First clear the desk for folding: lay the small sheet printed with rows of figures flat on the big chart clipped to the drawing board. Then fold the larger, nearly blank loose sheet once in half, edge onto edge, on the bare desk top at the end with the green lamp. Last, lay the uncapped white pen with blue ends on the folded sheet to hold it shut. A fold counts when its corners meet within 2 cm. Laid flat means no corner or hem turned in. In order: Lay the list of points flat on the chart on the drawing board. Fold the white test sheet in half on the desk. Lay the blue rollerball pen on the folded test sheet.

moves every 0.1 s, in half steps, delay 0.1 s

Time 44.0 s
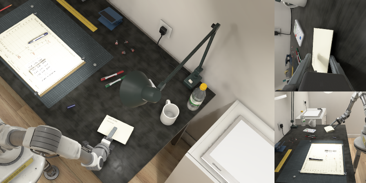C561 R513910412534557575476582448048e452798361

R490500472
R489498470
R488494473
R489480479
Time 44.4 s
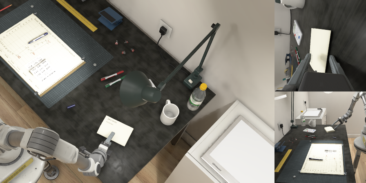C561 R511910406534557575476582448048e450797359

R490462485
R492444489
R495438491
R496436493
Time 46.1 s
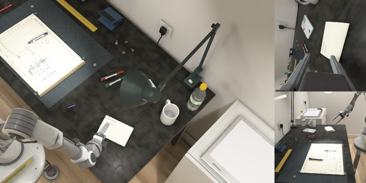C561 R502890411530562573480579441050e432783371

R443502584481482499500
R444500583483480498500
R445498585483480498500
R444498586481482499500
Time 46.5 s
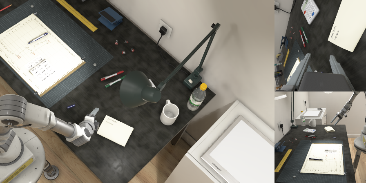C561 R490890429521571567490570429050e423779380

R442502587481482499500
R443502584483480498500
R443500584483480498500
R442500583483482498500
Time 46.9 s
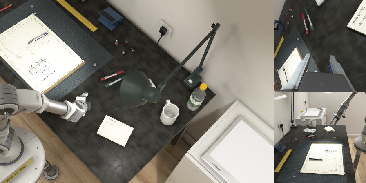C561 R478891447513579559502560420050e416777388

R438504584481482499500
R436504581481480499500
R437502578483480498500
R437502578483482498500
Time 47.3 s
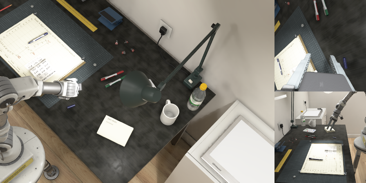C561 R465891465507587549515548414050e414776393

R436502581483484498500
R437502583486484498500
R439504582486484498500
R440504583486486498500
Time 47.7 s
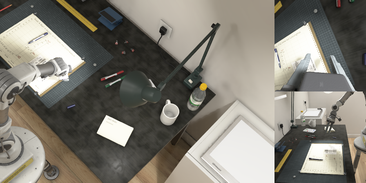C561 R451891482503592539528537411050e415778402

R442504583486486498500
R440508583486484498500e515526567
R441512581486484498500e512530570
R440512579486486498500e505534574
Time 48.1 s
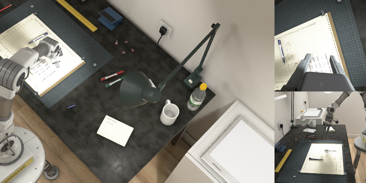C561 R438893500500596528538526411050e417782415

R440510575486486498500e499536575
R437508574486484498500e494540575
R433508576486484498500e489544578
R433512576486484498500e485552580
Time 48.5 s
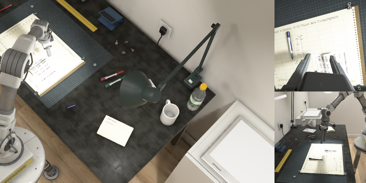C561 R425895517499599517548516414050e417790432

R432514576486484498500e481562584
R437514574487486498500e477566580
R441512572487486498500e473572577
R454508558490488498500
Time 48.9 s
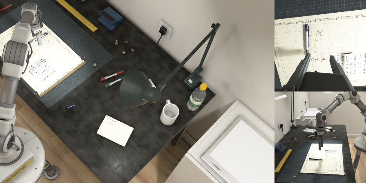C561 R410897533499600506558505419050e413803449

R464506544493492499500
R481502524497496499500
hold
R500498500
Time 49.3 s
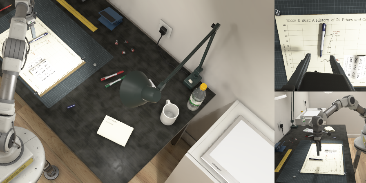C561 R403899542500600500563500423050e409814460

hold
R503502501500500500485
R513516507
R523532513
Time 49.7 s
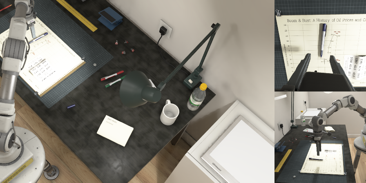C561 R403899542500600500563500423049e409814460

R531544515
R531546515
R523542509
R511536503
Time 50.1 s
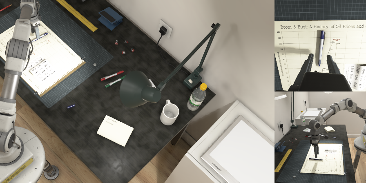C561 R408907545500600500563500423035e411820463

R504532500
R500530500
R500518500
hold
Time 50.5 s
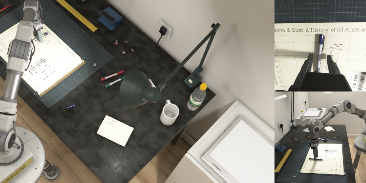C561 R410914546500600500563500423035e412823465

hold
R501500502500500500465
hold
R500500500
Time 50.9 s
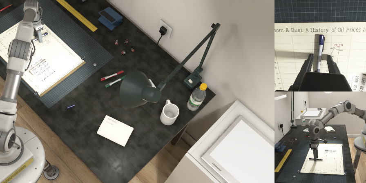C561 R410915546500600500563500423034e412824465

hold
hold
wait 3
R501472497
R505446493
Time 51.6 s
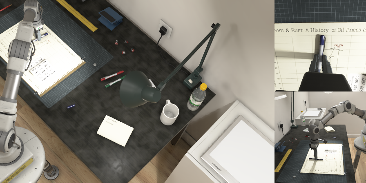C561 R410915546500600500563500423009e412824465

R522426477
R539430459498504501500
R554444440498512501500
R562470429500520500500
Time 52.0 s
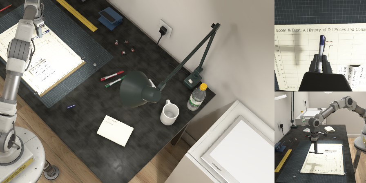C561 R414902541500600500562500422009e414814459

R566486420500522500500
R567490417498520501500
R566490415498520501500e527454439
R565488414499520498500e521456437
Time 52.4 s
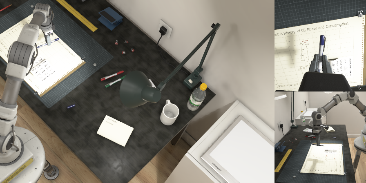C561 R428897525500600500550500414009e419801446

R564488410499520498500
R562492411498518501500
R564494410498518501500
R564496412498520501500
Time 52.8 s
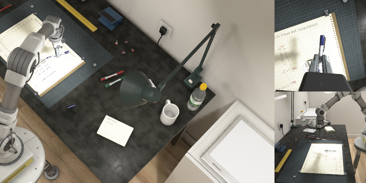C561 R442895506500600500537500407009e423792432

R567496413500520500500
R571500411500520500500
R567498417500520500500
R566498420498520501500
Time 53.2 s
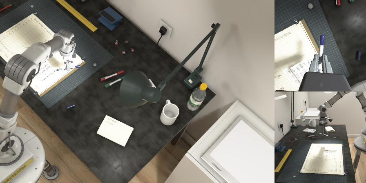C561 R457894487500600500523500403009e424787421

R567500422497522499500
R567502422499522498500
R567502422500522500500
R569504416500524500500
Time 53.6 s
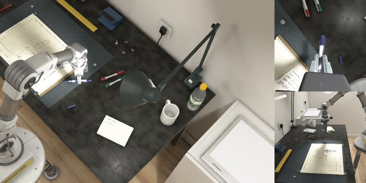C561 R471894470500600500507500400009e426784414

R568506415499524498500
R565506416499522498500
R565504418498522501500
R568504415498524501500
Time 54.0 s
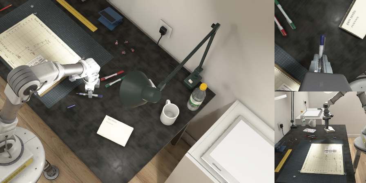C561 R485895452500600500490500400009e429784408

R568502415500524500500
R568502410499522498500
R564502412499522498500
R560502417500522500500e531510473
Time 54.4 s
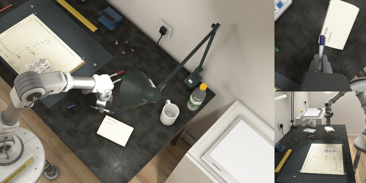C561 R500896434500600500473499404009e435786404

R550504431500520500500
R541506449499514498500
R524504472499508498500
R508502489
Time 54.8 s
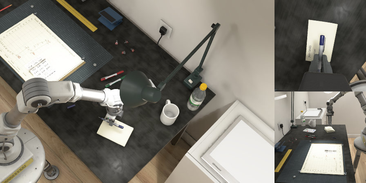C561 R511897419500600500460500408009e441788400

hold
hold
R510520502500502500500
R517542502
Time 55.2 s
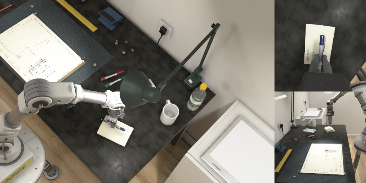C561 R512897417500600500459500409009e442788400

R521552505500502500500
R519550506500504500500
R514548509
R507546510
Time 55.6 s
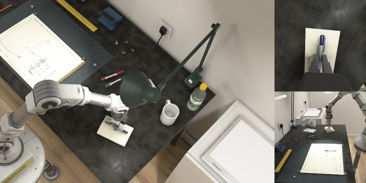C561 R517908418499600499456499410009e449794402

R504538507
R503530505
R503522501
R503518501
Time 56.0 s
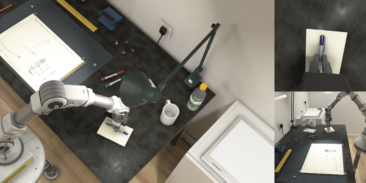C561 R517915420499600499456499410009e453798404

R502512499
R500504500
hold
hold
hold
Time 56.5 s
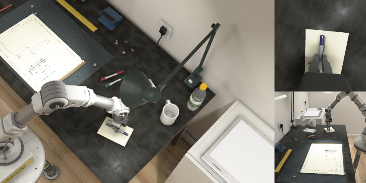C561 R518917420500600499456499410009e454799404

hold
hold
R500500500
hold
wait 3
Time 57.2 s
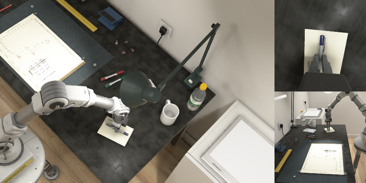C561 R518917420500600499456499410009e454799404

R500500500500500500519
hold
hold
hold
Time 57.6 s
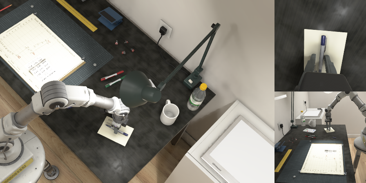C561 R518917420500600499456499410028e454799404

R500492500
R497474499
R495458496500500500540
R495450491500500500540
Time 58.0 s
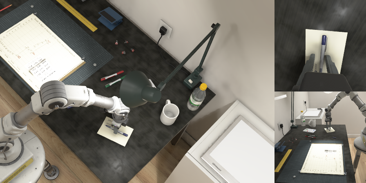C561 R518915420500600499456499410028e453798404

R493442486500500500540
R487428475500500500532
R483422468
R486428469
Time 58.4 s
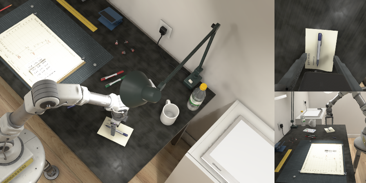C561 R516902416500600499456499410077e446791401

R492450480
R497474490
hold
hold
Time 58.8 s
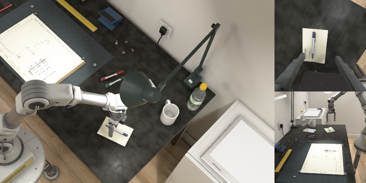C561 R514891412500600500456500410080e440787398

hold
hold
hold
hold
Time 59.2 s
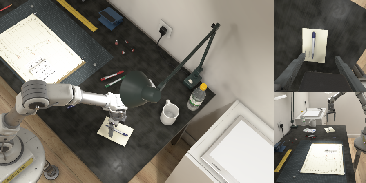C561 R514891412500600499456499410080e440787398

hold
hold
hold
hold
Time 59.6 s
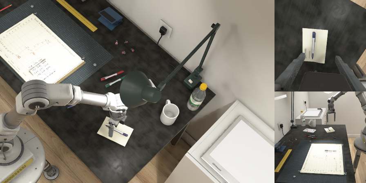C561 R514891412500600499456499410080e440787398

done
